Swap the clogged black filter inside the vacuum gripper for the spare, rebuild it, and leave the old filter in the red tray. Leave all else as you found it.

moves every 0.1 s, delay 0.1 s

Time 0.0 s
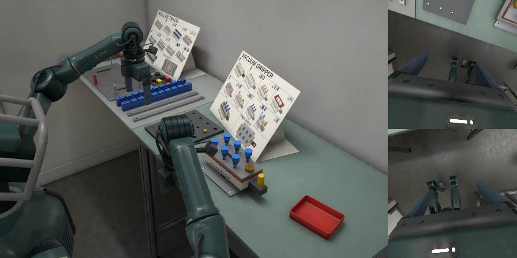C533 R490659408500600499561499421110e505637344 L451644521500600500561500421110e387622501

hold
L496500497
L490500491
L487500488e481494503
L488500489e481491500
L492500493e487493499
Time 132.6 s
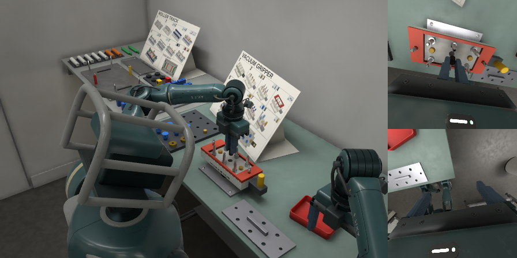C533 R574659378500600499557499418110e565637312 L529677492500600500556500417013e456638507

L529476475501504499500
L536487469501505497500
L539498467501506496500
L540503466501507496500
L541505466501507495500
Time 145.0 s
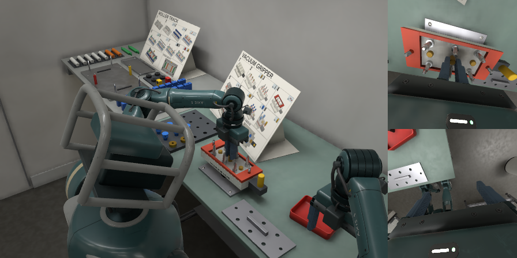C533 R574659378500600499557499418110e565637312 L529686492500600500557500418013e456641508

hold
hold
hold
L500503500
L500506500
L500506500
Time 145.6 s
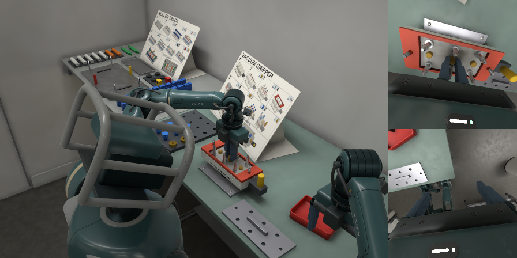C533 R574659378500600499557499418110e565637312 L529687492500600500557500418013e456641508

L501505500
L500504500
L500503500
hold
hold
L500502500500500500515
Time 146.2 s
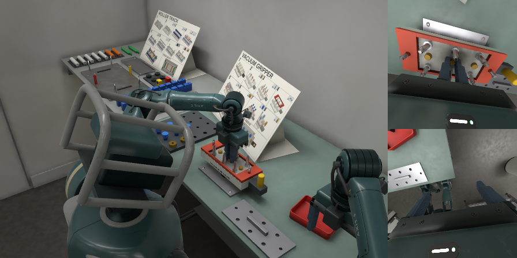C533 R574659378500600499557499418110e565637312 L529689492500600500557500418013e456642508

L500502500500500500509
hold
hold
L500495500
L500486500
L500473499e502485495
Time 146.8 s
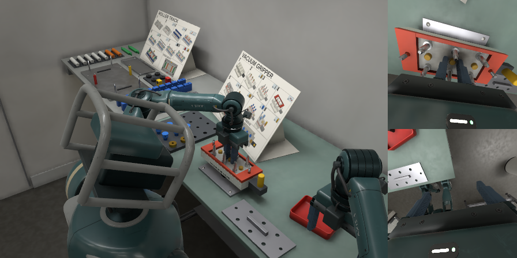C533 R574659378500600499557499418110e565637312 L529689493500600500557500418022e456642508

L501464497500498500500
L503465488500490500500
L506475473500478500500
L510487460500467500500
L511498453500461500500
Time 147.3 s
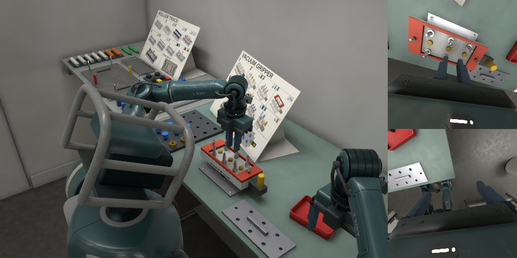C533 R574659378500600499557499418110e565637312 L530673487500600500570500428022e459634504

L512503451499459500500e520484482
L512504451499458500500
L512504450500457500500
L512504451500457500500
L513506451499458499500
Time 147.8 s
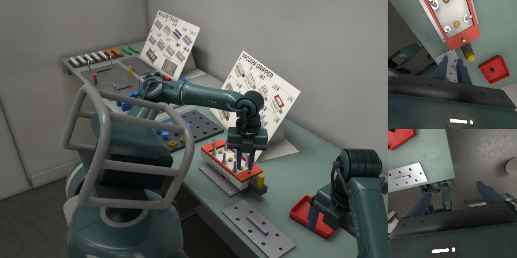C533 R574659378500600499557499418110e565637312 L537674460499600501600501497022e471626494

L512508451499461499500e522487471
L511514456500470500500e521491472
L509523463500483500500e521500479
L507530475499493499500e517507488
L503533489
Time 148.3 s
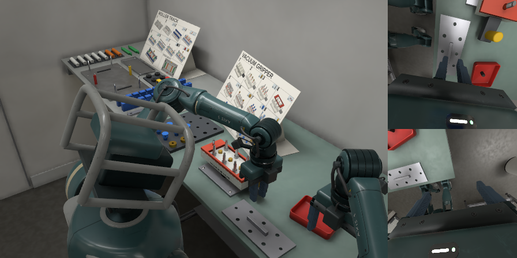C533 R574659378500600499557499418110e565637312 L543681435499600501583500555022e483621479

L500531497
L500525500500500500500
L500518500
L500511500
L500505501
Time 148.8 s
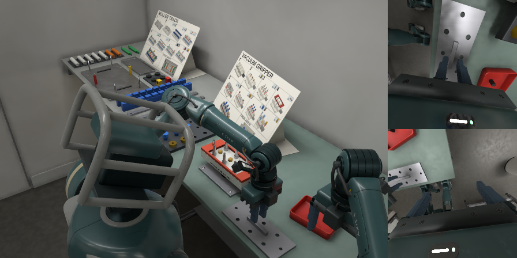C533 R574659378500600499557499418110e565637312 L544695432500600500582500557022e487627479

L500502501
hold
hold
hold
L501503500500500500504
L501507500
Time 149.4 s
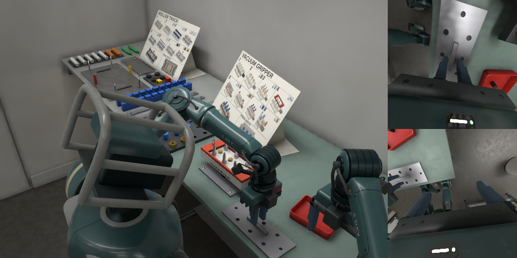C533 R574659378500600499557499418110e565637312 L544697432500600500582500557022e488627480

L500510500
L500511499
L500510499
L500508500
hold
